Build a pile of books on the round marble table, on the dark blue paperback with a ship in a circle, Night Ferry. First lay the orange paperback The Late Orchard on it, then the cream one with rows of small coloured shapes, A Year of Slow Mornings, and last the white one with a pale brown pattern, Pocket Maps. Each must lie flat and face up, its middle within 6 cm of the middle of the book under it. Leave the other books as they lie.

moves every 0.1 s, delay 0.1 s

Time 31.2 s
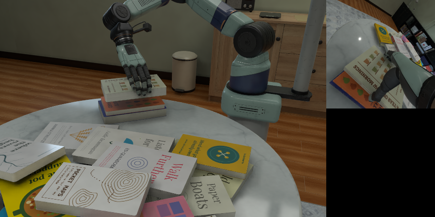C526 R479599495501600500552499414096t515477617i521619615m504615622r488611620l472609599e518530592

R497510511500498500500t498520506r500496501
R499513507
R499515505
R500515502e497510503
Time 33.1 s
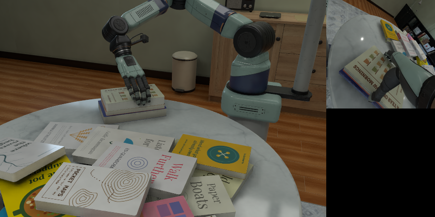C526 R478610501501600500554499416096t515476617i521621615m504616621r487613620l472609599e516536595

Rt503491494i500507493m500509491r500518487l499513487
Rt499488486i500509492m500513488r500518486l497516484
Rt497492491i500506495m500510491r500511490
Rt497497496i500502499m500506495r500504495
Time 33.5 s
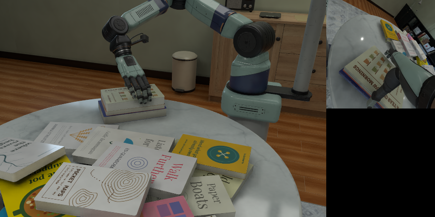C526 R478610501501600500554499416096t515464606i521630606m504628610r487630606l470624585e516536595

Rr500501498l500501498
hold
hold
Rl500500501
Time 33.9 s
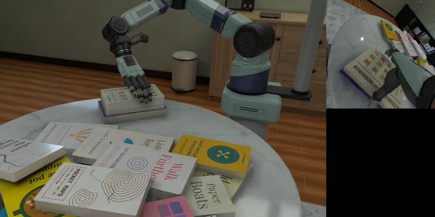C526 R478610501501600500554499416096t515464606i521630607m504631608r487631604l469625583e516536595

Rl500499502
Rl500500501
hold
hold
R500496500
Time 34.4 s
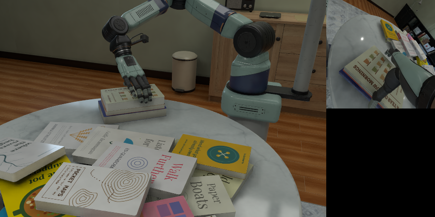C526 R478610501501600500554499416096t515464606i521630607m504631608r487631604l469624585e516536595

R500491500
R500482500
R500474500
R500466497
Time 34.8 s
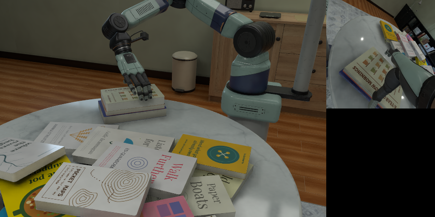C526 R478606501501600500554499416096t515464606i521630607m504631608r487631604l469624585e517534595

R499461491500501500500
R499465476500504500500
R497472461500507500500e491484477
R497479447500509500500e485486469
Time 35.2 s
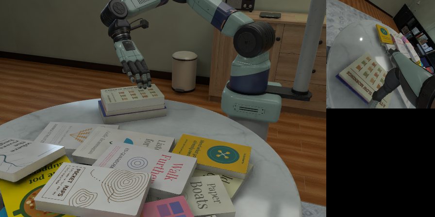C526 R477594495501600500551499414096t515464606i521630607m504631608r487631604l469624585e518528591

R496483441500511500500e482487464
R496487437500511500500e481488460
R495490437500511501500e482489458
R495494436500511501500
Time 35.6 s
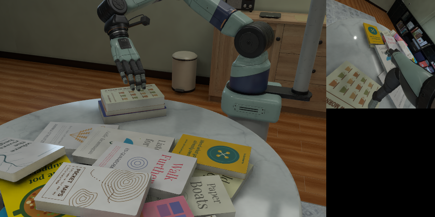C526 R476590476501600500541500409096t515464606i521630607m504631608r487631604l469624585e512524579

R495497436500511501500
R495500435500511500500
R495501434499511500500
R495501434499511500500
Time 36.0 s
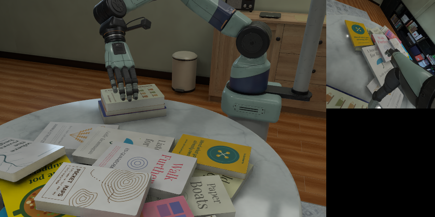C526 R474589455501600500530500404096t515464606i521630607m504631608r487631604l469624585e506521563

R495500434499511501500
R495500435500511501500e491498447
R495501436500511501500
R496502437500511501500
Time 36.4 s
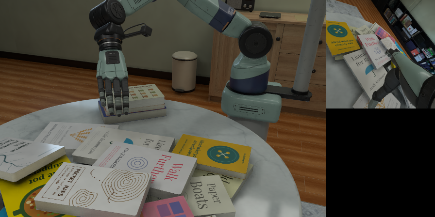C526 R472589437501600500519500402096t515464606i521630607m504631608r487631604l469624585e504520550

R496502437499511501500
R496502437499511501500
R495502437499512501500
R495502436500511500500
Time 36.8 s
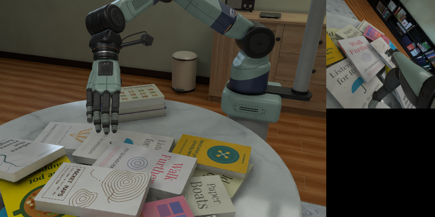C526 R471590417501600500507500400096t515464606i521630607m504631608r487631604l469624585e502521533

R496501436500511500500
R497501437500511501500
R498501439500511501500e510515443
R497501443499510501500
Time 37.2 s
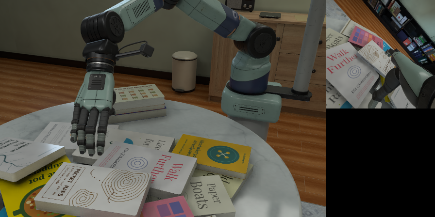C526 R470590394501600500493500400096t515464606i521630607m504631608r487631604l469624585e505524508

R497502447499509501500
R497505455500508501500
R497508462500506501500
R498515473500505501500
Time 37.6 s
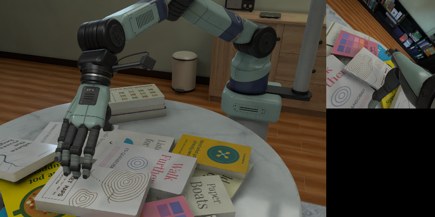C526 R469591380501600500485500401096t515464606i521630607m504631608r487631604l469624585e508529496

R499522483
R500527491
R500528495
R500526497
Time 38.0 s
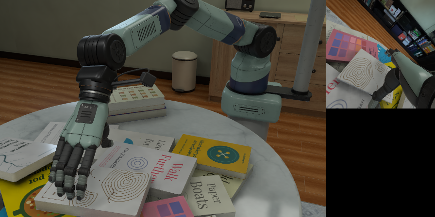C526 R468597374500600500481500402096t515464606i521630607m504631608r487631604l469624585e510535488

R500524499
R500519500
R500515500
R500511500
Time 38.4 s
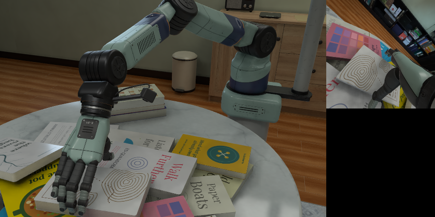C526 R468605373500600500481500402096t515464606i521630607m504631608r487631604l469624585e509538487

R500507500
R500504500
hold
hold
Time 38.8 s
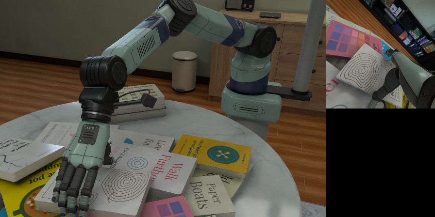C526 R468607373500600500481500402096t515464606i521630607m504631608r487631604l469624585e509539487

hold
Rt500504504i500495504m500495504r500495505l502495506
Rt500505505i500495505
Ri500495504m500495504r500495504l502495505
Rt501503503i500494504m500495504r500494504l501495505
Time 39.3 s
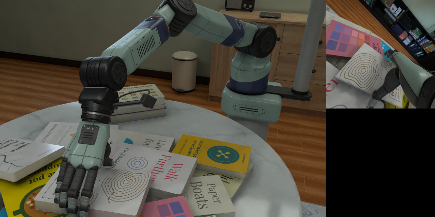C526 R468607373500600500481500402096t515468611i521625612m504626612r487626609l471619591e509539487

Rt501503502i500494504m500495504r500495504l500496504
Rt500503502m500495504r500496504l500496504
Rt500503502i500497503m500495504r500496503l500495504
Rt500503502i500496503m500495504r500494504l500495504
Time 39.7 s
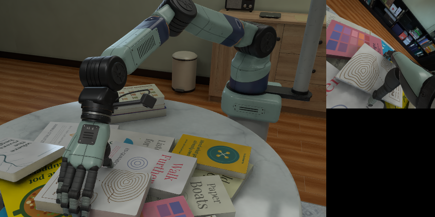C526 R468607373500600500481500402096t515472614i521619616m504619617r487620614l472613596e509539487

Rt500503502i500495503m500495503r500494504l500495503
Rt500504502i500495503m500495503r500495503l500495503
Rt500505503i500496503m500495503r500495503l500495503
Rt500502501i500501499m500495503r500495503l500496503
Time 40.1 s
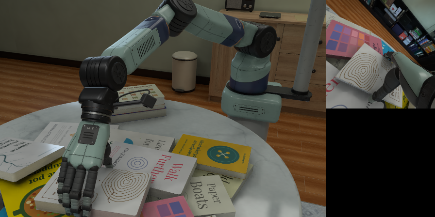C526 R468607373500600500481500402096t515476616i521615619m504614621r487614618l472606600e509539487

Rt500505502i500497501m500499500r500499500l500501500
Rt500516505i500490503m500496500r500497501
Rt500527507i499485505m500492500r500495502
Rt500528507i499483505m500490501r501495502
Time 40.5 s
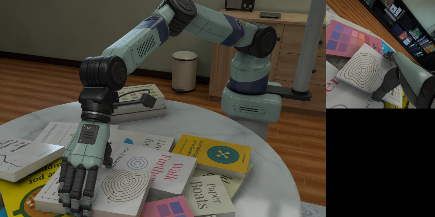C526 R468607373500600500481500402096t516479618i521615619m504614621r487614618l472607601e509539487

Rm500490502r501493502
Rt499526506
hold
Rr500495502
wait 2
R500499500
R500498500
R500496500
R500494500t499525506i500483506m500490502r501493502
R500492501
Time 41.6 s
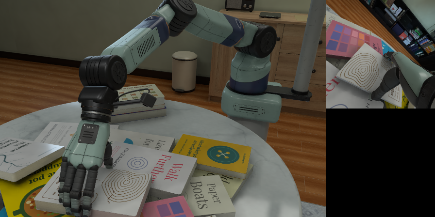C526 R468607373500600500481500402096t516480618i521614619m504614621r487614618l472607600e509539487

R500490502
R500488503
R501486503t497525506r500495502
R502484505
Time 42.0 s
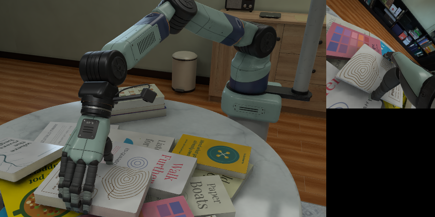C526 R468604374500600500481500402096t516479618i521614619m504613621r487613618l472607600e509537488

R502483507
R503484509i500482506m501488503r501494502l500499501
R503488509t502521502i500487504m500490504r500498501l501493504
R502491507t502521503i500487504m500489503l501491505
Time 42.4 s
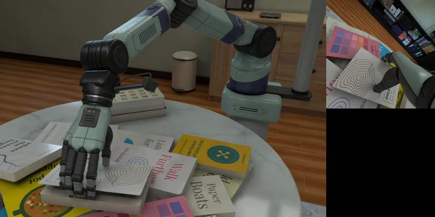C526 R469599376500600500481500402081t513504624i521598625m504602624r488608620l472606601e509534490

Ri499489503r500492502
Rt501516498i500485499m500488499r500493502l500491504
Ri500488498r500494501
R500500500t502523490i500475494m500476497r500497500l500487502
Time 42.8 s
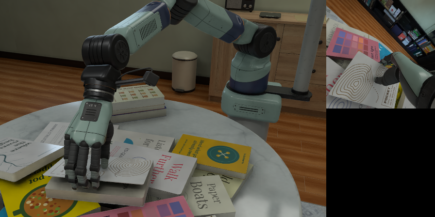C526 R470597377500600500481500402043t515527626i521582628m504588626r488601622l473593608e509531492

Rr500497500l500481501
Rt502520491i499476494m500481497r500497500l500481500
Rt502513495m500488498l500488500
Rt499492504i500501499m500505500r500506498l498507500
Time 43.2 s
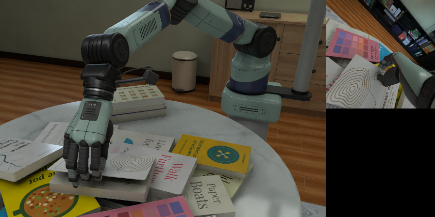C526 R470597377500600500481500402000t517548617i520559622m504565623r488597622l473570610e509531492

Rt498449508i501545499m500542497r500518493l497531494
Rt497426494i501562490m500557489r500528487l497547481
Rt497438486i500553484m500548485r500526485l499538479
Rt500465483m500525488l501519485
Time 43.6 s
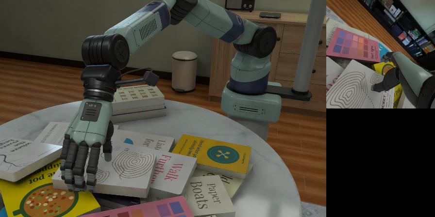C526 R470597377500600500481500402096t514479618i521619614m504620615r488624610l469616594e509531492

Rt501486489i500511492m500510493l501507493
Rl500504495
Rt501498498l499504495
Rt500499499l499503496
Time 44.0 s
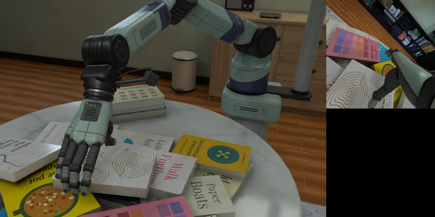C526 R470597377500600500481500402096t515465607i521630607m504630608r488631605l470622586e509531492

hold
hold
R501500502
R501501506
R502502512500499500500
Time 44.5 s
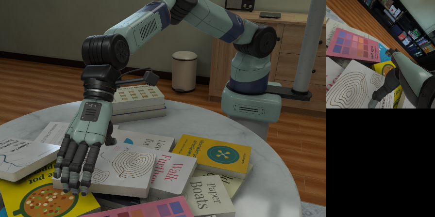C526 R470597378500600500481500402096t515464606i521630607m504630608r488631605l469625583e509531493

R503504517501498500500
R503506522
R504508525501497499500
R503508526
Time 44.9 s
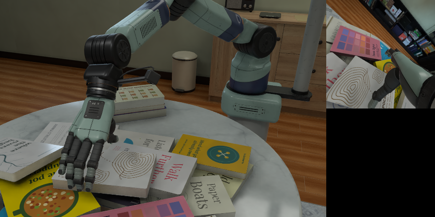C526 R471598383500600500483500401096t515464606i521630607m504630608r488631605l469625583e508528498

R503510524501497499500
R502512518
R501514512
R501515506
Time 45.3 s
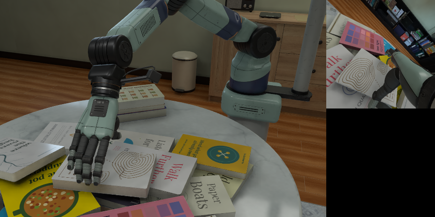C526 R471601390500600501485501401096t515464606i521630607m504630608r488631605l469625583e506526503

R501515503
R500513501
R500511501
R500509501
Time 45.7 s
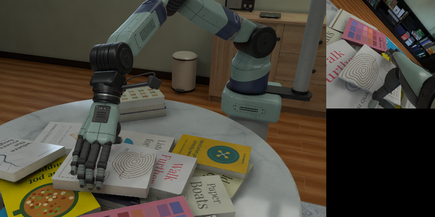C526 R472605391501600501486501401096t515464606i521630607m504630608r488631605l469625583e505527504

R500506500
hold
hold
R500500500
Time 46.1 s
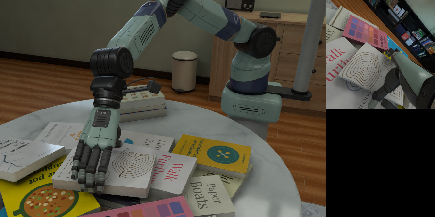C526 R472608391501600501486501401096t515464606i521630607m504630608r488631605l469625583e505528504

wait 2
Rt500504505i500495505m500495505r500495505l501496505
hold
Rt500504504i500495504r500494505
Rt500503502i500494504m500495504r500493505l501498503
Rt500503502i500495504m500495504r500493504l501497503
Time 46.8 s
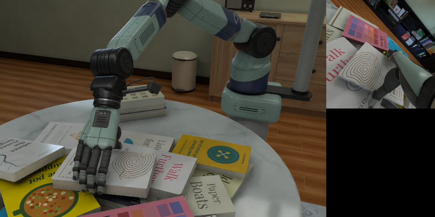C526 R472608391501600501486501401096t515468611i521625611m504625612r488626610l470621588e505528504

Rt500503502m500495504r500494504l501496504
Rt500503502i500496503m500495504r500495503l501495505
Rt500503502i500495504m500495504r500499501l500494505
Rt500503502i501500500m500495504r500501499
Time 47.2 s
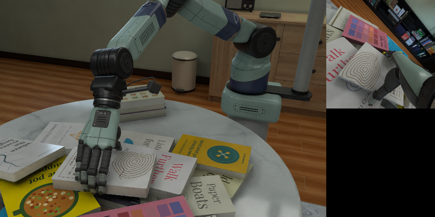C526 R472608391501600501486501401096t515472614i521620615m504619618r488619614l472615594e505528504

Rt500503502i500501499m500494503l500495504
Rt500504503m500499500l500495503
Rt500504502l500496503
Rt500504502i500499500m500498500r500501500l500496503
